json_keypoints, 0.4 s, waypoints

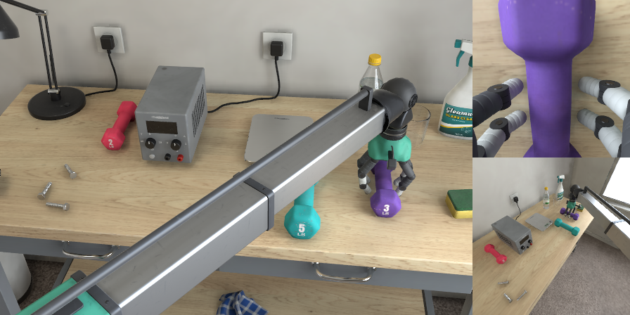R 923 -636 22, 0 0 -100, 0 100 0, 52, tips 18 -34 146, 18 34 146, -18 35 146, -18 -34 146. Camera -123 -462 895, 78 13 -61, 14 -99 -3
{"arm": {"points": [923.4, -636.6, 142.4, 923.2, -672.2, 22.2, 923.2, -600.0, 22.5], "thumb": [18.5, -34.1, 146.2], "index": [18.4, 34.1, 146.2], "middle": [-18.4, 34.6, 146.2], "ring": [-18.4, -34.4, 146.3]}}

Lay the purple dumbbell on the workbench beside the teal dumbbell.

{"arm": {"points": [923.4, -636.6, 142.4, 923.2, -666.7, 22.3, 923.2, -605.5, 22.5], "thumb": [18.5, -29.2, 146.2], "index": [18.4, 28.0, 146.2], "middle": [-18.4, 28.6, 146.3], "ring": [-18.4, -27.1, 146.3]}}
